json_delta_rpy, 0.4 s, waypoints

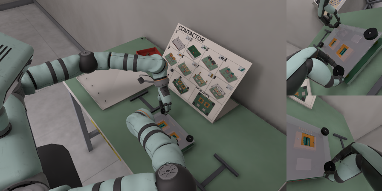R 512 -155 918, 0 0 -100, 79 -61 0, 13, tips 13 21 105, 13 56 105, 6 38 53. L 617 21 918, -1 -1 -100, 7 100 -1, 12, tips 11 -22 104, 14 -56 106, 5 -38 53. Base. Camera 211 -488 1647, 36 61 -70, 86 -51 0

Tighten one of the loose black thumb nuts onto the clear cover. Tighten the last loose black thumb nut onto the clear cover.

{"right": {"position": {"x": -0.4, "y": -0.3, "z": 0.1}, "rotation": {"roll": -0.2, "pitch": 0.0, "yaw": 0.1}, "grip": 0.00, "thumb": {"thumb_x": 1.0, "thumb_y": 6.6, "thumb_z": -1.2}, "index": {"index_x": 0.9, "index_y": -5.8, "index_z": -1.2}, "middle": {"middle_x": 0.0, "middle_y": -1.0, "middle_z": 1.6}}, "left": {"position": {"x": -0.4, "y": -0.4, "z": 0.4}, "rotation": {"roll": 0.0, "pitch": 0.1, "yaw": 0.0}, "grip": 0.00, "thumb": {"thumb_x": 4.0, "thumb_y": -11.0, "thumb_z": -3.0}, "index": {"index_x": 1.8, "index_y": 15.0, "index_z": -4.7}, "middle": {"middle_x": 0.0, "middle_y": 0.0, "middle_z": -0.1}}, "base": {"forward": 0.1, "left": -0.1, "turn_left": 0.0}}
